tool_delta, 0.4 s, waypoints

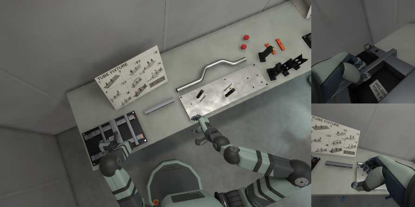R 186 957 140, -44 89 4, 6 -1 100, 47, tips 12 10 105, 18 69 105, 3 69 106, -11 69 102. L -336 1213 76, -19 88 44, 95 5 31, 10, tips 13 -26 104, 17 -49 105, 3 -48 105, -11 -46 102. Base. Camera 1258, -1 97 26, 100 1 0

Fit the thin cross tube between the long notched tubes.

R500500500500500500501t500500500r500500500 L500501499500500500507t500504500i500496500m500495500r500495500 B500500500
